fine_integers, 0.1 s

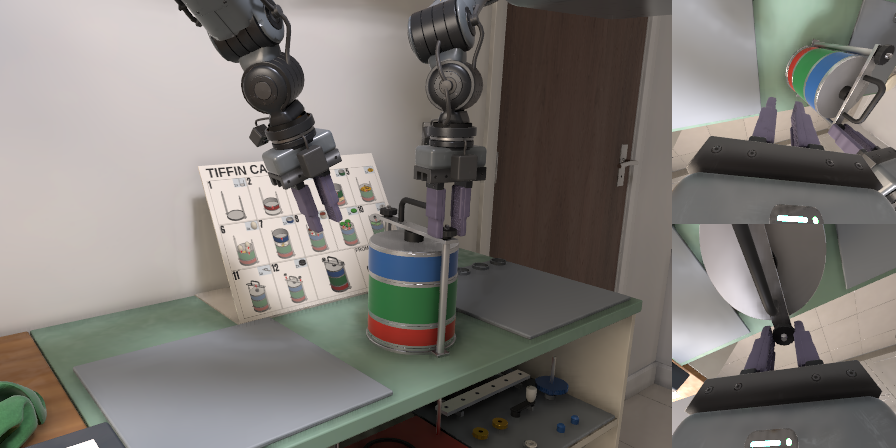R 223 33 206, 0 0 -100, -25 -97 0, 30. L 323 190 223, -5 -37 -93, -13 -92 38, 24. Base. Camera -370 693 414, 78 -59 -23, -60 -80 1
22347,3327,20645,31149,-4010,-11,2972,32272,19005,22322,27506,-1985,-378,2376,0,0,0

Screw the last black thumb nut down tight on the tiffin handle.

22341,3344,20564,29497,-10786,-14,0,32268,19008,22308,27514,-1989,-373,2376,2,0,0
